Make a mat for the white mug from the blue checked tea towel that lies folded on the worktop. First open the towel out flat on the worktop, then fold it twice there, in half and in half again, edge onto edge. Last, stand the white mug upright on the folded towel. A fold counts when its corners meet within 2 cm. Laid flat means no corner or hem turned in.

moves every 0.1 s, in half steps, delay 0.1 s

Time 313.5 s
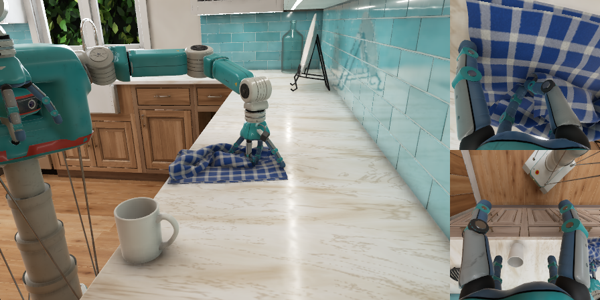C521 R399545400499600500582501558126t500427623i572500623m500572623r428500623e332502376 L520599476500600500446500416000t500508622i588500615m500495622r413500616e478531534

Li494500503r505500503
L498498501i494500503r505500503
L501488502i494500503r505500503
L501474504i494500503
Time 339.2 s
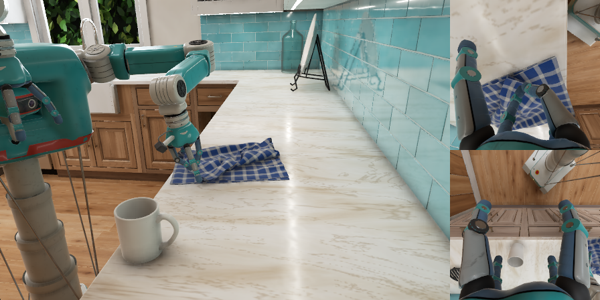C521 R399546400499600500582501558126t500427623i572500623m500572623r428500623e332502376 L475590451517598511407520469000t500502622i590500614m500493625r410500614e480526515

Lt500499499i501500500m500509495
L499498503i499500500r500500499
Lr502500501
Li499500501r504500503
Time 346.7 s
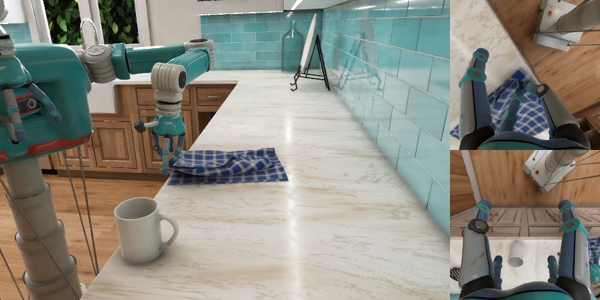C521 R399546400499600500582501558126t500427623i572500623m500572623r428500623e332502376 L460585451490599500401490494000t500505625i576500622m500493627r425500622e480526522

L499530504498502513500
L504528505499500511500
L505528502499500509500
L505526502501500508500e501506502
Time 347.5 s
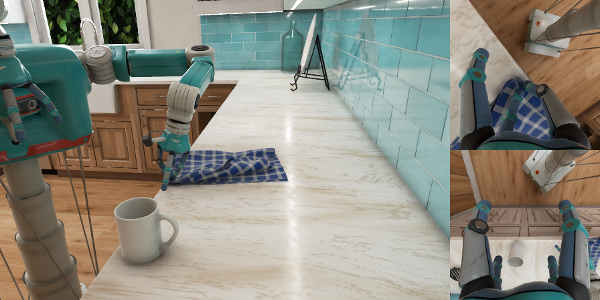C521 R399545400499600500582501558126t500427623i572500623m500572623r428500623e332502376 L459596452474596499404474498000t500505625i576500622m500493627r425500622e479531523

hold
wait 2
L496498501
L494500502t500473480m500539468
Lt500483487i505500498m500529478r494500498
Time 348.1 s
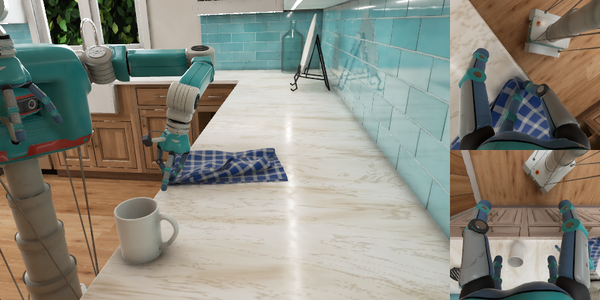C521 R399546400499600500582501558126t500427623i572500623m500572623r428500623e332502376 L459596452474597499403474498000t500505625i576500622m500493627r425500622e480531523

Lt500503497i512500494m500504493r486500492
Lt500515499i516500491m500488496r485500491
Lt500516499m500485497
Lt500516500i508500494m500483499r490500492
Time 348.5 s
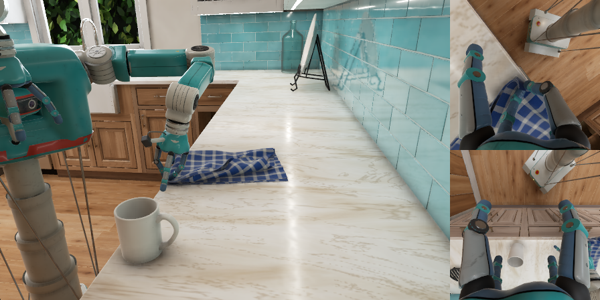C521 R399546400499600500582501558126t500427623i572500623m500572623r428500623e332502376 L458597452474597499403474498003t500509623i586500617m500493623r414500616e479531523

Lt500506500i506500495m500491501
Li505500496
L499492503m500500501
L503474501501500496500t500499500
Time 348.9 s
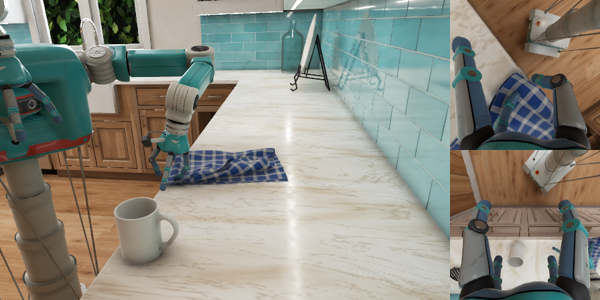C521 R399546400499600500582501558126t500427623i572500623m500572623r428500623e332502376 L458597452474597499403474498032t500523623i595500610m500478623r405500609e479531523

L509454501501498491500
L516442503501494489500
L522442507502490489500
L534450512504480488500
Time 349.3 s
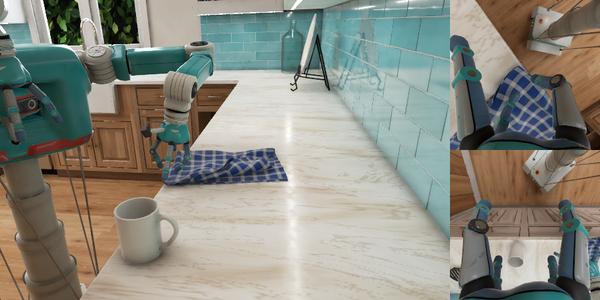C521 R399546400499600500582501558126t500427623i572500623m500572623r428500623e332502376 L460590452478598499403478497030t500522623i596500609m500478623r404500608e479527524

L542462513505472490500
L546470516506468492500
L546476516506466492500
L546476516504466492500
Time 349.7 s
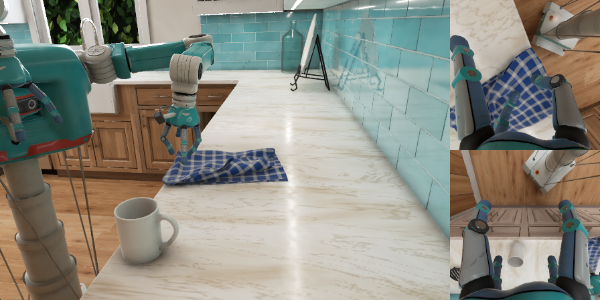C521 R399546400499600500582501558126t500427623i572500623m500572623r428500623e332502376 L470580455487599500404487476030t500522623i596500609m500478623r404500608e479522527

L544478517504466492500
L546478516503466490500
L546478516503466490500
L546480518502466493500
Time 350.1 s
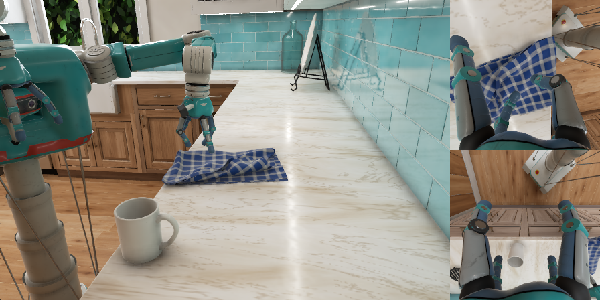C521 R399546400499600500582501558126t500427623i572500623m500572623r428500623e332502376 L480575458493600500413494451030t500522623i596500609m500478623r404500608e478519530

L547484520502466493500
L545486521502466495500
L545488521501466496500
L547490520501466496500
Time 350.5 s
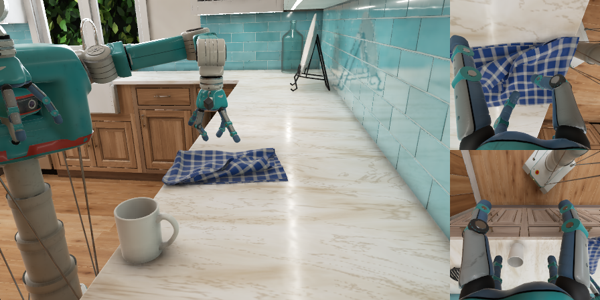C521 R399546400499600500582501558126t500427623i572500623m500572623r428500623e332502376 L491572462497600500428498430030t500522623i596500609m500478623r404500608e477517533

L548492522501466496500
L548496524501466497500
L548500524499464498500
L548500524499464498500
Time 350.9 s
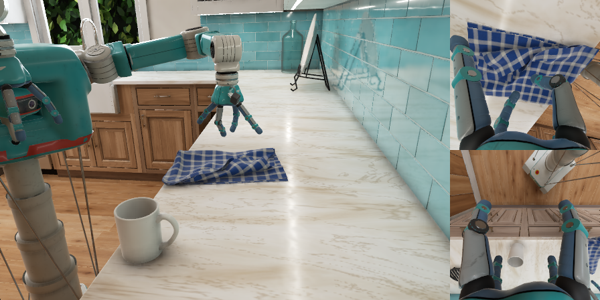C521 R399546400499600500582501558126t500427623i572500623m500572623r428500623e332502376 L502571467500600500449500414030t500522623i596500609m500478623r404500608e477517534

L549500526500466500500
L548502524500466500500
L548502524500466500500
L546500524500466500500
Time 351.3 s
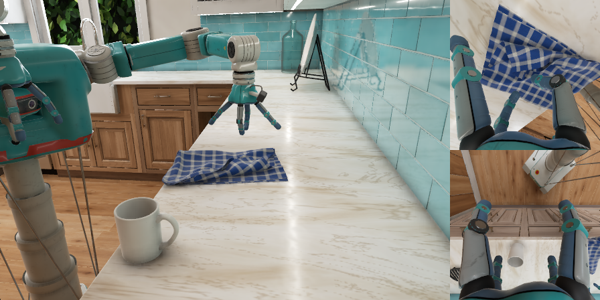C521 R399546400499600500582501558126t500427623i572500623m500572623r428500623e332502376 L513572472500600500475500403030t500522623i596500609m500478623r404500608e477518535

L543500521499468498500e503500490
L533500516501476497500e501496491
L520498510500486500500
L508498506500494500500
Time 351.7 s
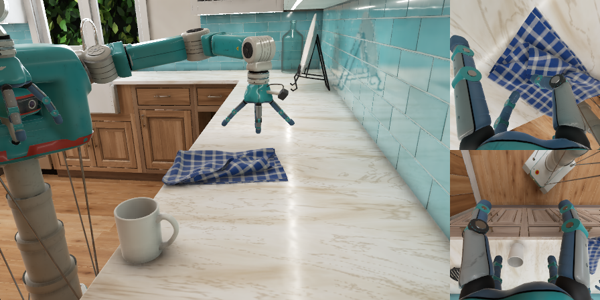C521 R399546400499600500582501558126t500427623i572500623m500572623r428500623e332502376 L522572476500600500498500400030t500522623i596500609m500478623r404500608e477518533

hold
hold
L499496503
hold
hold
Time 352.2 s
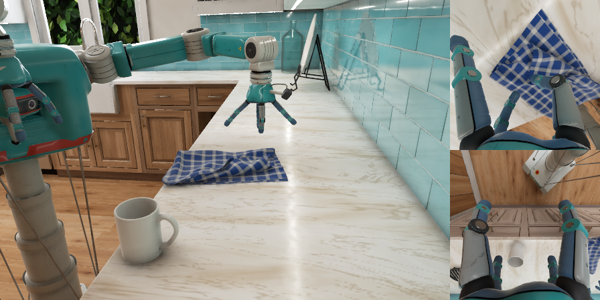C521 R399546400499600500582501558126t500427623i572500623m500572623r428500623e332502376 L523572477500600500500500400030t500522623i596500609m500478623r404500608e477518532

L500500500496502501500t500508500m500492500
L502504499491506505500t500510500m500490500
L504508499486512507500
L504512499480516511500
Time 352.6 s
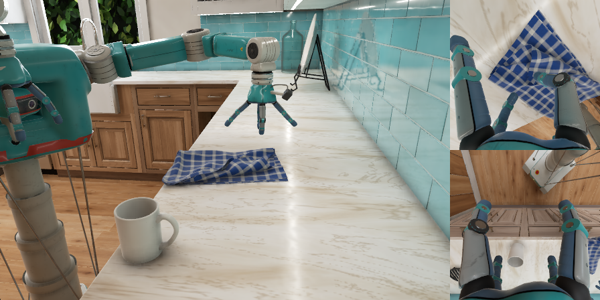C521 R399546400499600500582501558126t500427623i572500623m500572623r428500623e332502376 L524573476498600497498497400041t500528623i596500609m500473623r404500608e477518533

L506516498477518512500
L505518496474520511500
L505518496472520512500
L505516496472520510500
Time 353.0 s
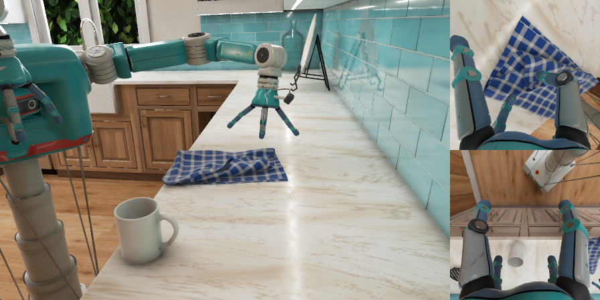C521 R399546400499600500582501558126t500427623i572500623m500572623r428500623e332502376 L525577475487597479484477404050t500532623i596500609m500469623r404500608e477521534

L505516496472520510500
L506518498472518510500
L506520498471518508500
L505518496470518506500
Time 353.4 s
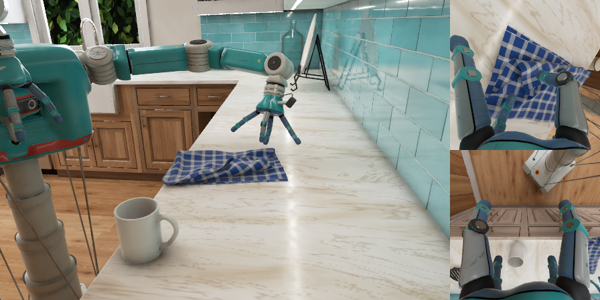C521 R399546400499600500582501558126t500427623i572500623m500572623r428500623e332502376 L526582474475589461473455415050t500532623i596500609m500468623r404500608e478527533

L505518496470518506500
L505518496470516504500
L505516496472514503500
L506512498478512503500
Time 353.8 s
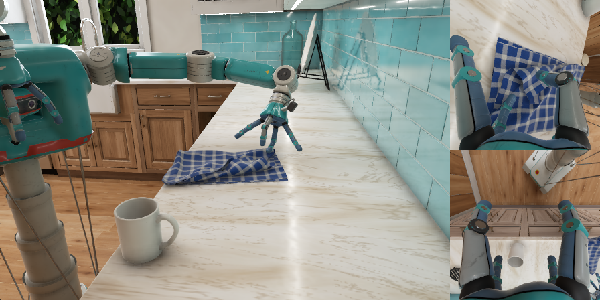C521 R399546400499600500582501558126t500427623i572500623m500572623r428500623e332502376 L527586472466577446465437431050t500532623i596500609m500468623r404500608e479535529

L501508497485508501500
L499504498492506501500
hold
L498498501498500501500
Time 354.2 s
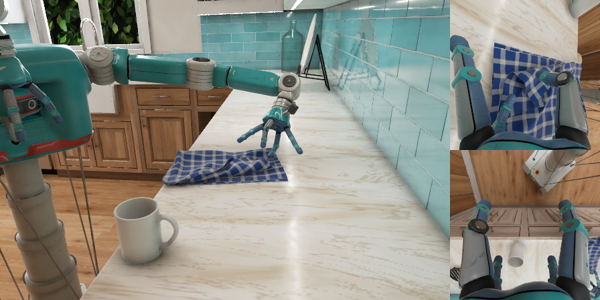C521 R399546400499600500582501558126t500427623i572500623m500572623r428500623e332502376 L528588471462571441462429441050t500532623i596500609m500468623r404500608e479540522

hold
hold
L496506495
L494518487
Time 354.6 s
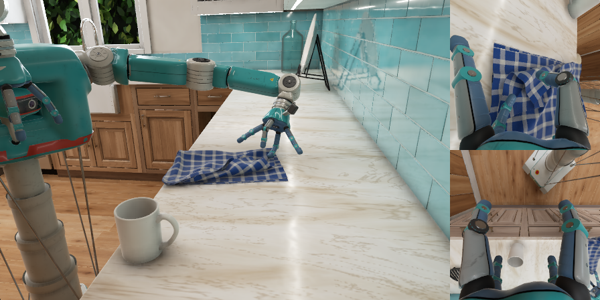C521 R399545400499600500582501558126t500427623i572500623m500572623r428500623e332502376 L528588471462570440462429441050t500532623i596500609m500468623r404500608e479540522

L490518482500496500500
L487512479500492500500
L484504478500490500500
L483500476498486501500
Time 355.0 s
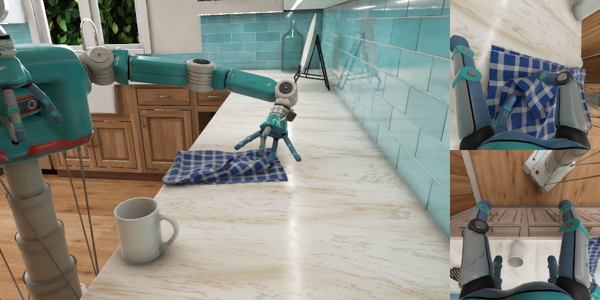C521 R399546400499600500582501558126t500427623i572500623m500572623r428500623e332502376 L526592467464571439464429439050t500532623i596500609m500468623r404500608e478542525

L486498477498480501500
L484498478500478500500
L485496482500476500500
L488496485497474499500
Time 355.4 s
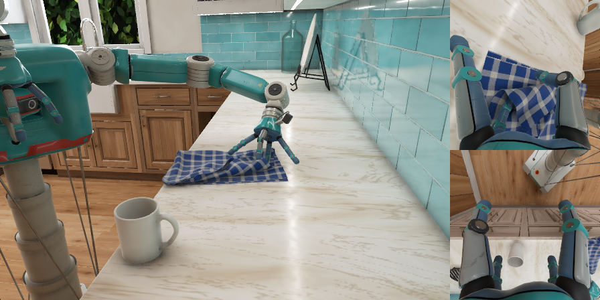C521 R399546400499600500582501558126t500427623i572500623m500572623r428500623e332502376 L523592461473570434474429435050t500532623i596500609m500468623r404500608e477540534

L491498486497472499500
L491498486498472501500
L494496487498472501500
L498496488498472501500
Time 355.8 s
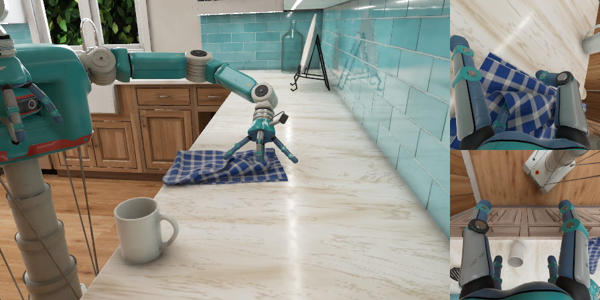C521 R399546400499600500582501558126t500427623i572500623m500572623r428500623e332502376 L521592458488569429488428432050t500532623i596500609m500468623r404500608e476536541

L506498485500472500500
L511498483500474500500
L514496480500474500500
L517498482502472499500
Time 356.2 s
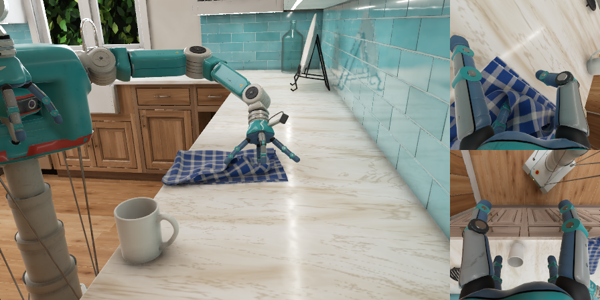C521 R399546400499600500582501558126t500427623i572500623m500572623r428500623e332502376 L523592454503569428503428431050t500532623i596500609m500468623r404500608e475533544

L519498481499472498500
L519498481497472499500
L520498478497474499500
L521496476497474499500
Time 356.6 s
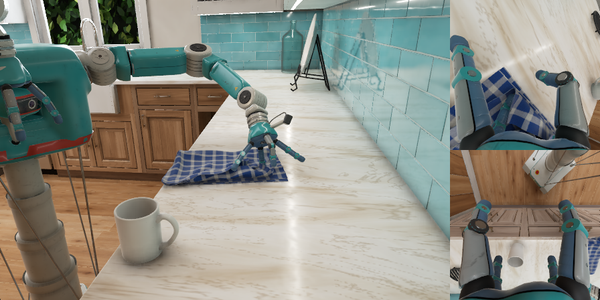C521 R399546400499600500582501558126t500427623i572500623m500572623r428500623e332502376 L528592449519568430517427434050t500532623i596500609m500468623r404500608e476531541

L521496476497476499500
L521496476498480501500
L521496476500484500500
L523496473499486498500e509494463
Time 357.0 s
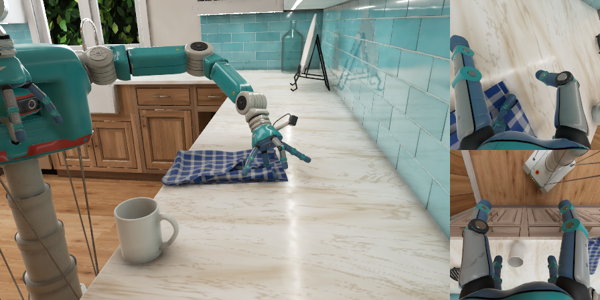C521 R399546400499600500582501558126t500427623i572500623m500572623r428500623e332502376 L533592444530567433528426439050t500532623i596500609m500468623r404500608e478529535

L521498474499486498500e508494461
L521498474500488500500
L521496474500488500500
L521496474500488500500
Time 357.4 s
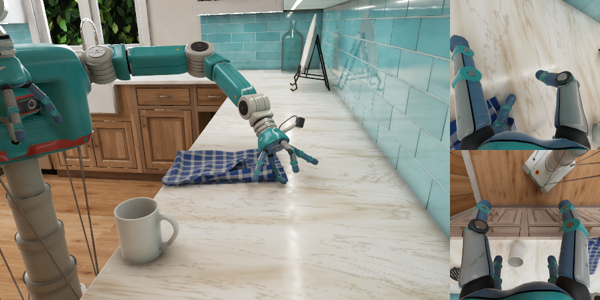C521 R399546400499600500582501558126t500427623i572500623m500572623r428500623e332502376 L538592438537567436533426442050t500532623i596500609m500468623r404500608e479529527

L521492474500490500500
L519488476500492500500
L516478480499494498500
L512472485
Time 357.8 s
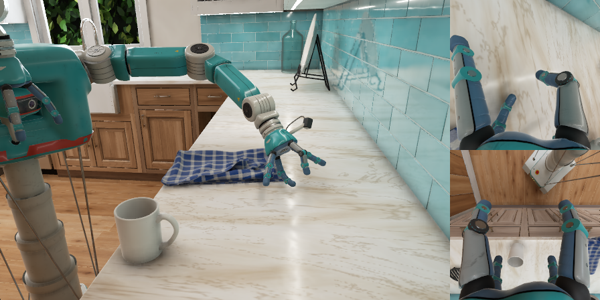C521 R399546400499600500582501558126t500427623i572500623m500572623r428500623e332502376 L543591432541567438538426444050t500532623i596500609m500468623r404500608e480530520

L506478494
L499490498
hold
hold
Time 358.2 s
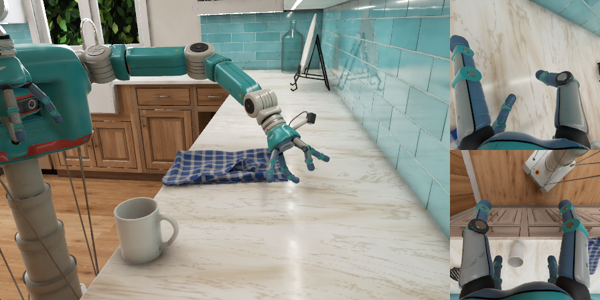C521 R399546400499600500582501558126t500427623i572500623m500572623r428500623e332502376 L544588430542567439538426445050t500532623i596500609m500468623r404500608e480529518

L494488513503506501500
L488478525503512503500
L481474538506518504500
L475474544508524504500
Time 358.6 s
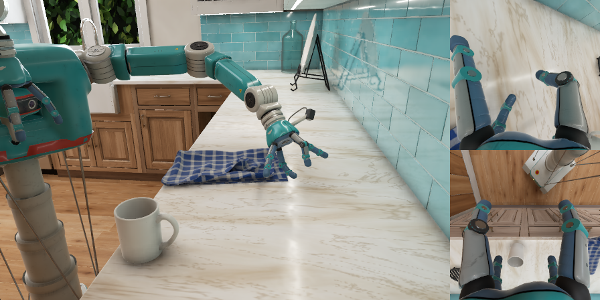C521 R399546400499600500582501558126t500427623i572500623m500572623r428500623e332502376 L542585434537569438535427441050t500532623i596500609m500468623r404500608e480528521

L474480549505526502500
L473486551505526502500
L472494554505528502500
L473500556505528502500
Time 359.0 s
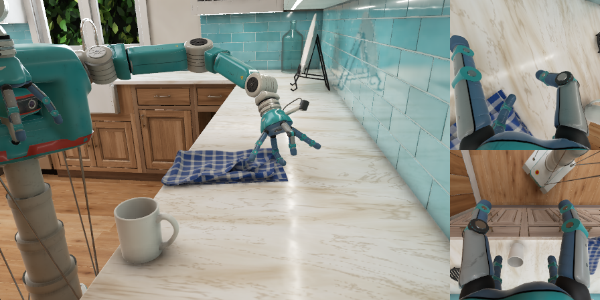C521 R399546400499600500582501558126t500427623i572500623m500572623r428500623e332502376 L537582444523572435524431432050t500532623i596500609m500468623r404500608e478526531

L473502556503526501500
L472500554503526501500
L473500556503526501500
L475502551500526500500
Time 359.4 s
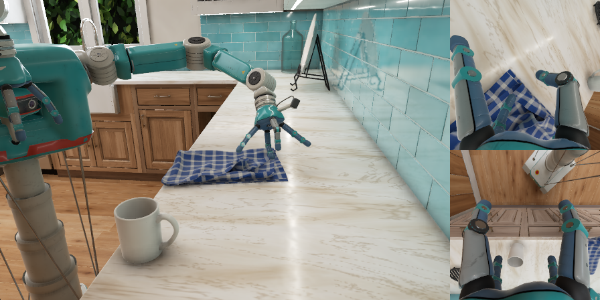C521 R399546400499600500582501558126t500427623i572500623m500572623r428500623e332502376 L530583457510574434510433426050t500532623i596500609m500468623r404500608e476525541

L481502538498520501500
L488500525501512502500
L494498513500506500500
hold
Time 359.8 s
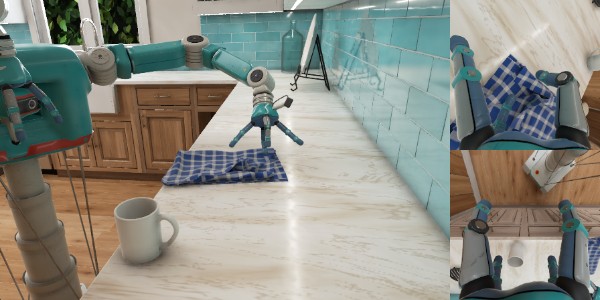C521 R399546400499600500582501558126t500427623i572500623m500572623r428500623e332502376 L527583464501574433501433426050t500532623i596500609m500468623r404500608e474524546

hold
hold
L499498504506500500500t500492500m500506500
L501500508515502499500t500490500
L505502513523504499500t500495500
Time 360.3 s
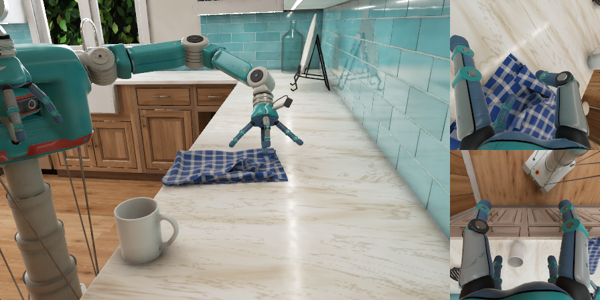C521 R399546400499600500582501558126t500427623i572500623m500572623r428500623e332502376 L527584464501575434500434425048t500530623i596500609m500469623r404500608e474524546

L506504517528504497500t500496500m500506500
L507506521533506497500t500498499m500504499
L508506523535506497500t500491497i499500501m500512496r502500502
L507506521535506497500t500498500i501500499m500504499r500500501
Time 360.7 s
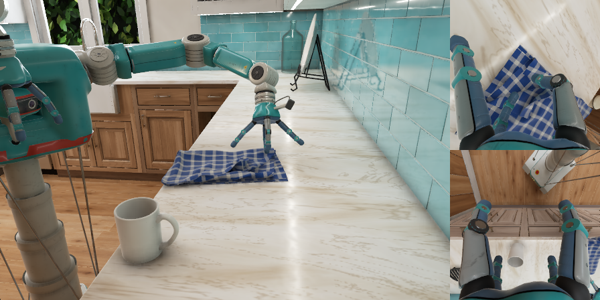C521 R399546400499600500582501558126t500427623i572500623m500572623r428500623e332502376 L528585468500587451496451413033t500523623i596500609m500476623r404500608e476523542

L507504521535506497500t500495498i499500501m500509497r502500502
L507504521535506498500t500504502i501500499m500497502r499500499
L507506521535506498500m500496502
L507506521534506499500r497500497
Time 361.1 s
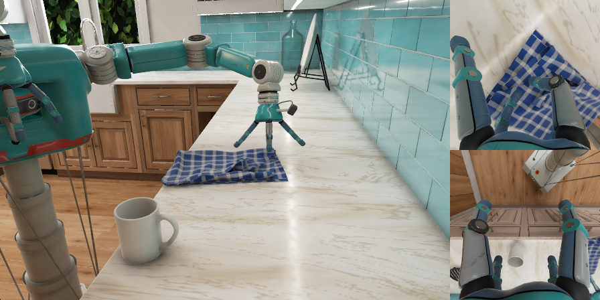C521 R399546400499600500582501558126t500427623i572500623m500572623r428500623e332502376 L530587473500596473492473404021t500518621i595500610m500483621r405500610e477524535

L506504519529506499500
L505502513521504499500i502500498
L503500508513502500500
L499498504506502500500
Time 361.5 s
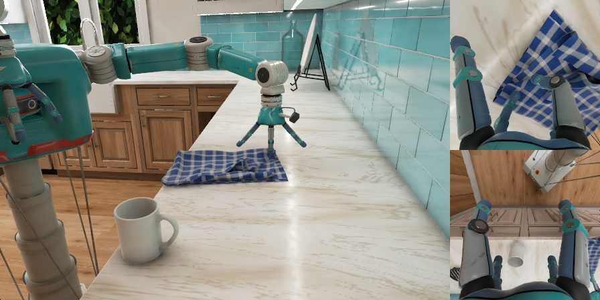C521 R399546400499600500582501558126t500427623i572500623m500572623r428500623e332502376 L531589477500600497487497401030t500522623i595500610m500479623r406500611e479525528

hold
hold
hold
L497510484
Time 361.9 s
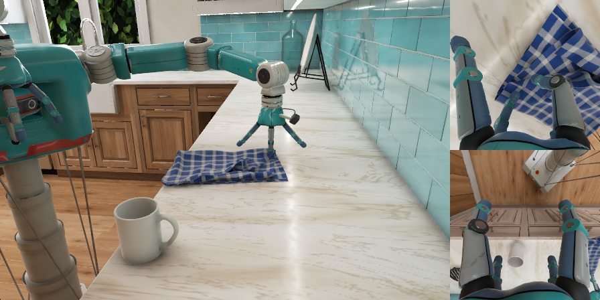C521 R399546400499600500582501558126t500427623i572500623m500572623r428500623e332502376 L532589478500600500486500401030t500522623i595500610m500478623r406500611e479525527

L495522468
L495526466
L497524473499498498500
L499524490
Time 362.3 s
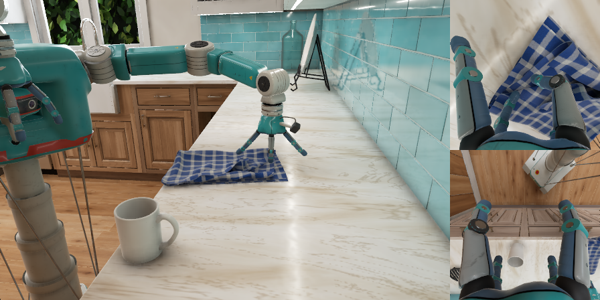C521 R399546400499600500582501558126t500427623i572500623m500572623r428500623e332502376 L531594472500600500487500401030t500522623i595500610m500478623r406500611e480528522

L499522504
L499512517
L501502527
L503496533
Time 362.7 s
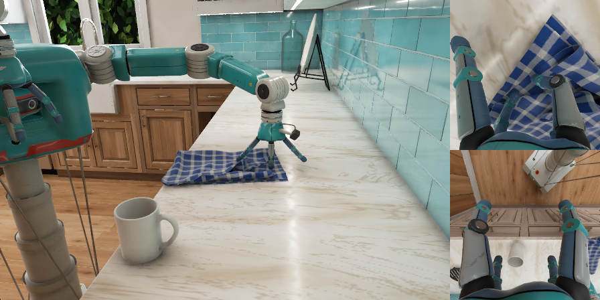C521 R399546400499600500582501558126t500427623i572500623m500572623r428500623e332502376 L531598473500600500487500401030t500522623i595500610m500479623r406500611e480530522

L503496533
L502498531
L501498529
L500498519
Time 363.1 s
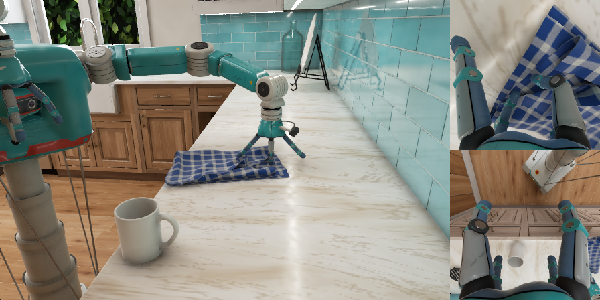C521 R399546400499600500582501558126t500427623i572500623m500572623r428500623e332502376 L532598480501600500487500401030t500522623i595500610m500479623r406500611e479529527

hold
hold
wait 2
L498502501t500499499
L500506500m500499500
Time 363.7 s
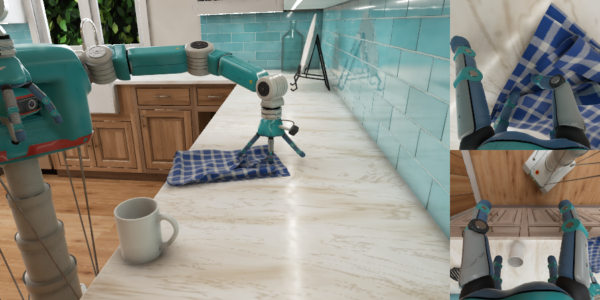C521 R399546400499600500582501558126t500427623i572500623m500572623r428500623e332502376 L532598481501600500487500401030t500522623i595500610m500479623r406500611e479528528

hold
L499504503
hold
Li501500499r498500498
Lt500496499m500506498r499500499
Lt500489495i498500501m500517492r501500501
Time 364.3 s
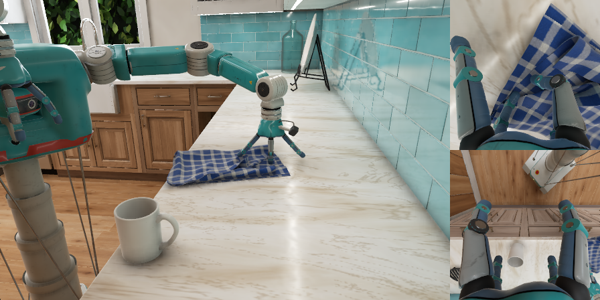C521 R399546400499600500582501558126t500427623i572500623m500572623r428500623e332502376 L532599481501600500487500401029t500521622i595500610m500479622r406500611e479529528

Lt500481490i496500503m500527485r503500502
Lt500481489i495500504m500526483r504500503
Lt500487493i496500503m500517489r505500504
Li497500502m500514491r506500504
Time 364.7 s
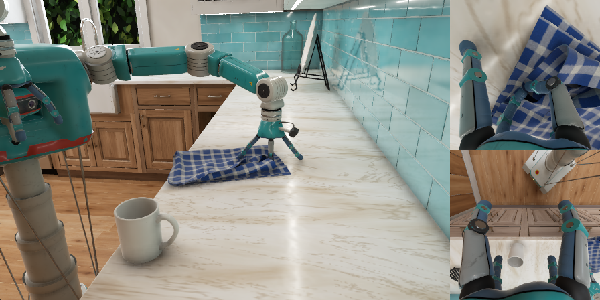C521 R399546400499600500582501558126t500427623i572500623m500572623r428500623e332502376 L532600481500600500487500401000t500509617i589500614m500495615r409500613e479529528

Lt500489494
Lt500487493m500516490r504500503
Lt500486492i501500499m500517489r505500503
Lt500484491m500518488
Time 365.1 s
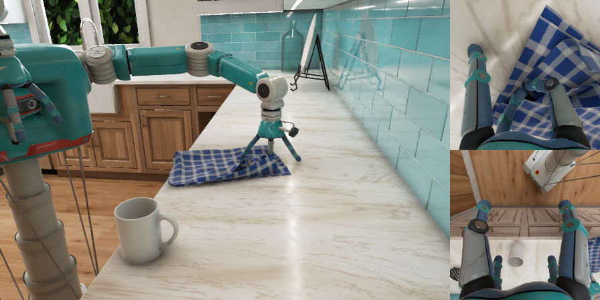C521 R399546400499600500582501558126t500427623i572500623m500572623r428500623e332502376 L532600481500600500487500401000t500509619i583500619m500496616r414500617e479529528

Lt500483490m500520487r502500501
L499490503m500520486r503500502e502490499
L498476505t500482489m500521485r503500502
L498466511500498500500t500482487m500522483
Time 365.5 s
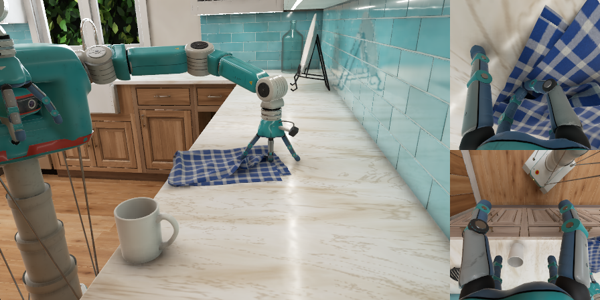C521 R399545400499600500582501558126t500427623i572500623m500572623r428500623e332502376 L532599481500600500487500401000t500508621i581500620m500496618r417500619e479528528

L495464516500494500500t500482487r501500500
L494472515500494500500t500482487
hold
L499496503r502500501
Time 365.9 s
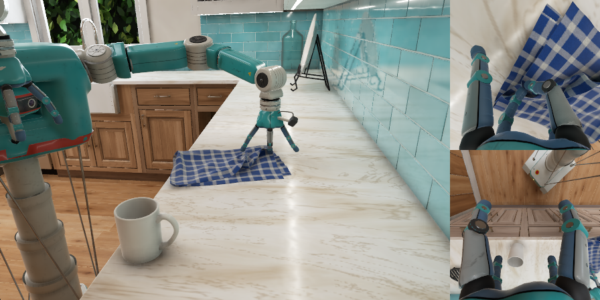C521 R399546400499600500582501558126t500427623i572500623m500572623r428500623e332502376 L531592484500600500490500400000t500508621i581500620m500496619r420500620e478524531

Lr504500502
hold
hold
L503490503500496500500
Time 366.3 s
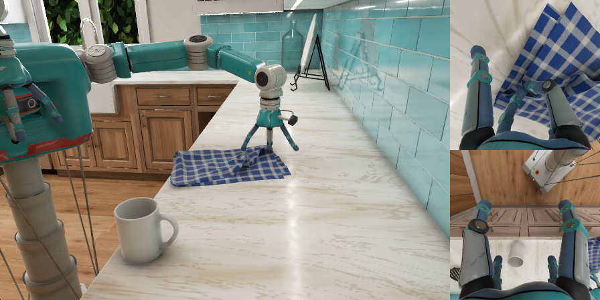C521 R399546400499600500582501558126t500427623i572500623m500572623r428500623e332502376 L531592484500600500491500400000t500508621i581500620m500496619r422500621e478524532

L508480506500492500500r502500500
L511476509500488500500
L514478510500486500500r501500500
L516484509500486500500
